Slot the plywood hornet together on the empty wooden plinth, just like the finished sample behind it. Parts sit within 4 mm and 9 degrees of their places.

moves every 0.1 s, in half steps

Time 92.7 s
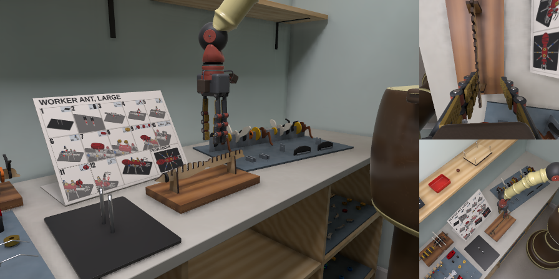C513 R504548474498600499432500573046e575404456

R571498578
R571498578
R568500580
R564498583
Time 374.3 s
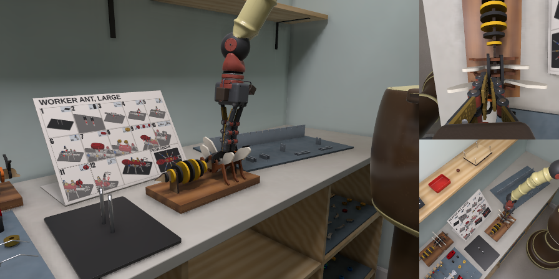C513 R512554466491599493431499573005e579401456

R503500496
hold
hold
R504502499
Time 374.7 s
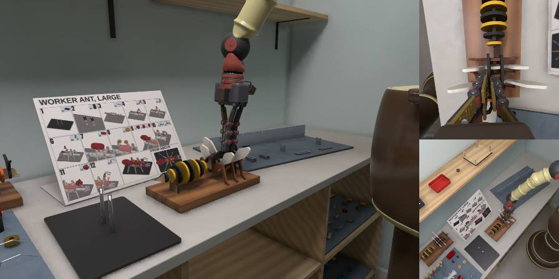C513 R512554466491599493431499573005e579401456

hold
R502496498
hold
hold
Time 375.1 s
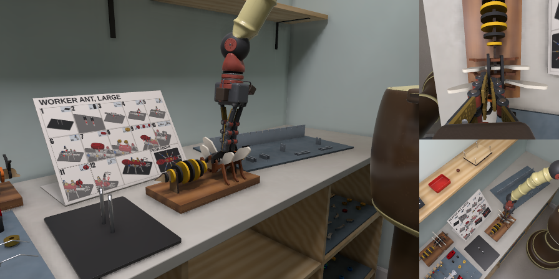C513 R512554466491599493431499573005e579401456

hold
hold
hold
R504498499
hold
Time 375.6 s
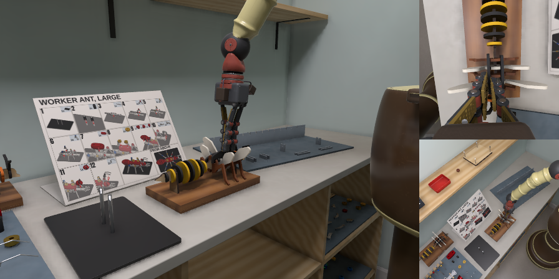C513 R512554466491599493431499573005e579401456

R504500499
hold
R504502499
hold
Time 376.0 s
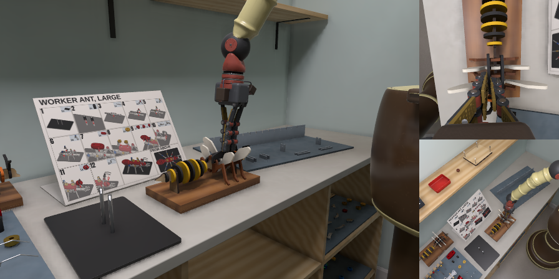C513 R512555466491599493431499573005e579401456

R505502497
hold
hold
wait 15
R506500499
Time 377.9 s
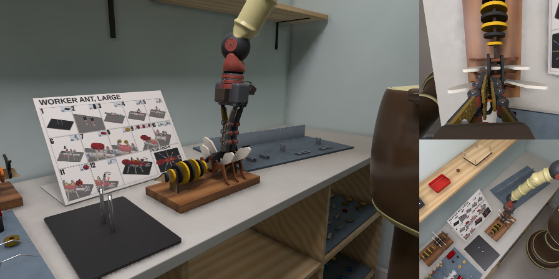C513 R512555466491599493431499573005e579401456

hold
R504500499
R504500499500500498500
R502498498
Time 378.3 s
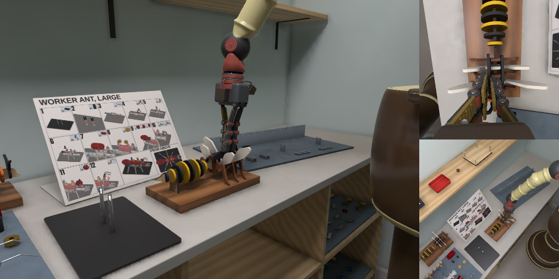C513 R512555466492599493431499572005e579401456

R502498498503500496500
hold
R502496498505500497500
R504496499505500497500
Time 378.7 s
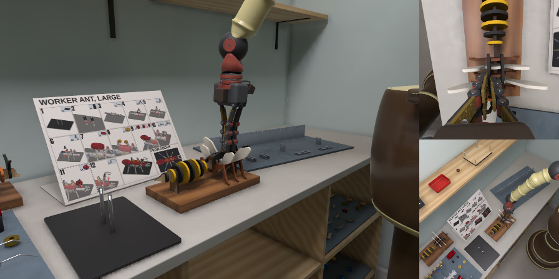C513 R512555466494600496431499573005e578401455

R504496499503500496500
R502496498503500496500
hold
R502496498
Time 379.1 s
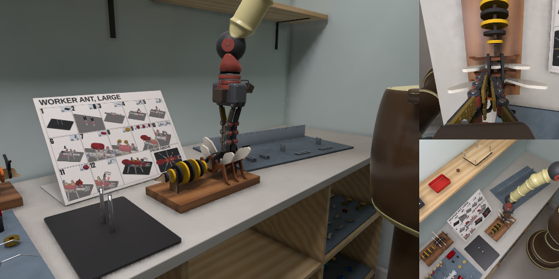C513 R512555466496600497431499572005e577401454

hold
hold
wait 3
R502498498
hold
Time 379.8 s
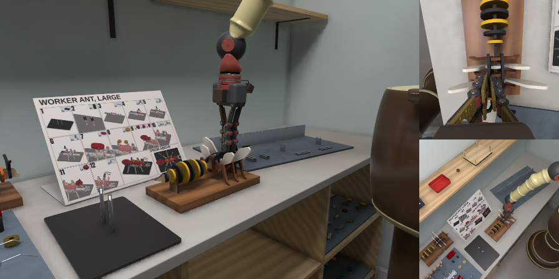C513 R512555466496600497431499573005e577401454

R504500501
R504500501
R502500498
R502500498
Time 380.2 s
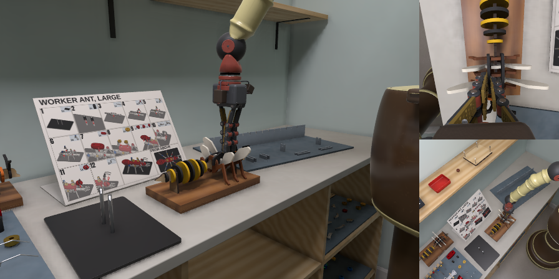C513 R512555466496600497431499573005e577402454

R502500500
R502500500
R502500498
R502500498
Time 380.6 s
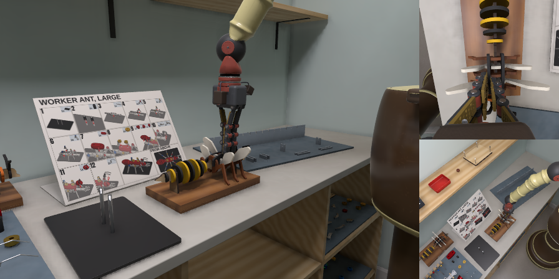C513 R512556466496600497431499573005e576402454

hold
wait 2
R502496498500500500514
R502498498500500500506
hold
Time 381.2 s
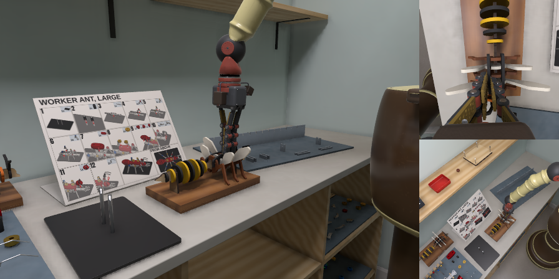C513 R512557466496600497431499573008e576403454

hold
hold
hold
hold
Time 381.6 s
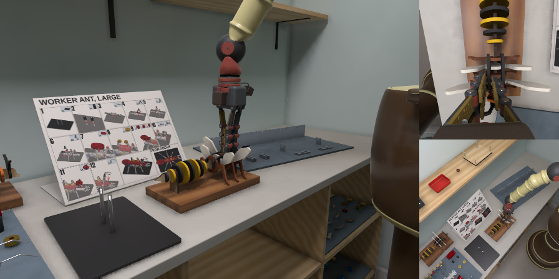C513 R512557466496600497431499572012e576403454

hold
R504486499
R504474499
R504460501
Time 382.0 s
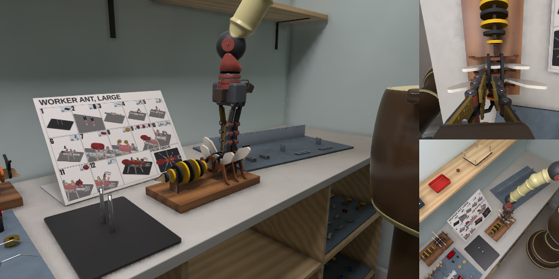C513 R512554466496600497431499572012e577401454

R506454499
R504448499
R503446496500504502540
R502448490501514506540
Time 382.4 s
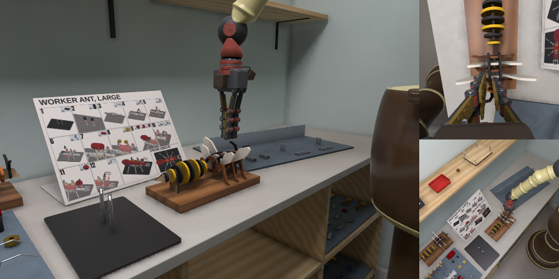C513 R513544466494600497433498574012e582395453

R507454483500522510540
R508464477500528512540
R509472475500530512540
R508480477499532514540
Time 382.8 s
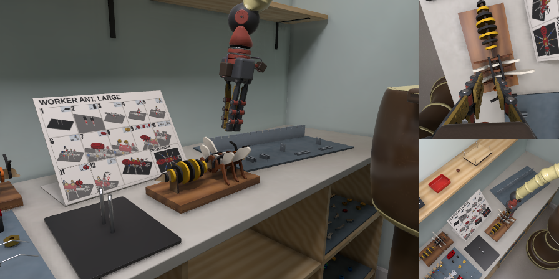C513 R514537461485599500449493586030e589388450

R508484479501532514540
R510488479501532514540
R508486479499530514540
R508488479499530514540
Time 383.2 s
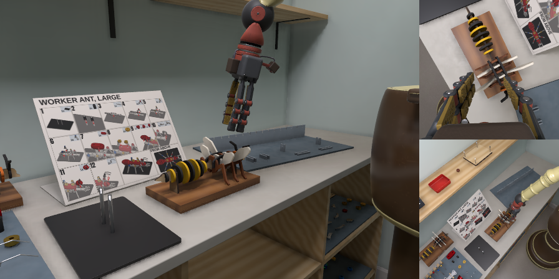C513 R515535457475597504471488595065e594385446

R508488479501530514540
R508492477501532514540
R507492475499532514540
R508494477499532514540
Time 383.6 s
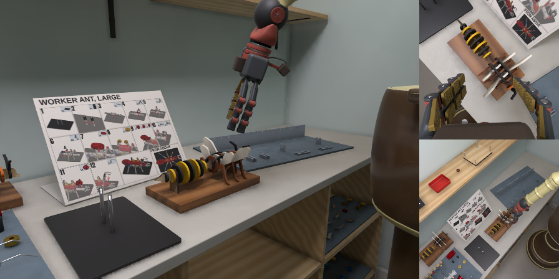C513 R516534453468594511495486599101e600384442

R508492479501532514536
R510490479501532514500
R510490479499532514500
R508490477499532516500
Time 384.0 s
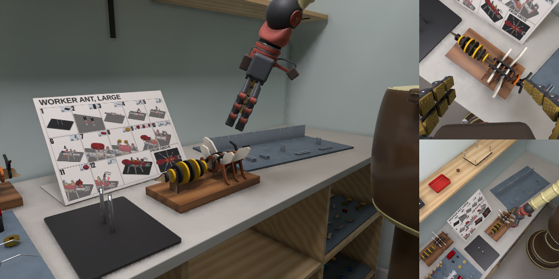C513 R517533449462590520519486597132e611390437

R508490477501532516500
R508492479501530514500
R510494481499530514500
R507498483499532514500e511522486
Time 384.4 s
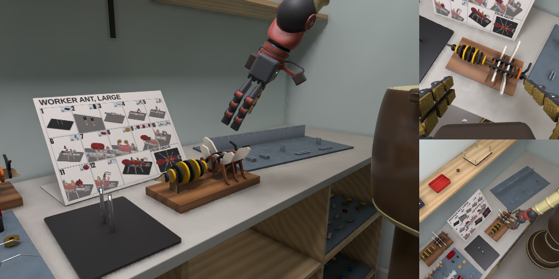C513 R518532445458586528539489592132e620398434

R509500485501532514500e499514486
R507504487501530514500
R506508489501530514500e489520484
R506510491499528514500e477514483
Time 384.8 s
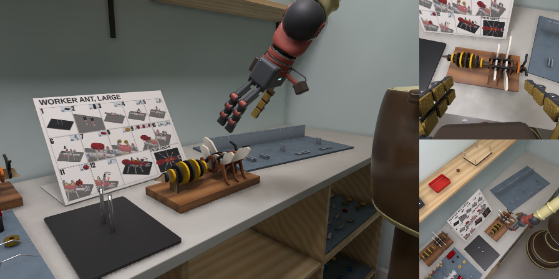C513 R519534442457581540562494579132e621401431

R505514493500524512500
R505516495500520508500e476516485
R505512495501514506500
R503506496501510506500
